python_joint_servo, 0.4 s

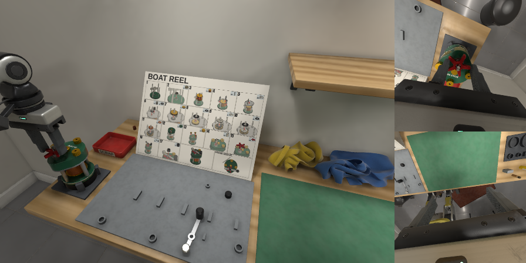R joints 131 64 -98 100 -66 115 -140, 370 -330 363, 0 0 -100, 0 -100 0, 110. L joints 112 78 -113 89 95 -88 -167, 416 479 151, 0 0 -100, -5 100 0, 46. Torso joints 419. Base. Head 13 36. Camera 126 20 482, 79 18 -58, 23 -97 0
right.servo_j([2.290, 1.124, -1.706, 1.753, -1.152, 2.013, -2.439])
right.gripper.move(0.110)
left.servo_j([1.951, 1.355, -1.981, 1.547, 1.652, -1.536, -2.919])
left.gripper.move(0.046)
torso.move(0.419)
base.move(0.000, 0.000, 0.000)
head.move(0.229, 0.621)

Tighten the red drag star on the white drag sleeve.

left.servo_j([1.951, 1.357, -1.981, 1.553, 1.652, -1.536, -2.915])
left.gripper.move(0.067)
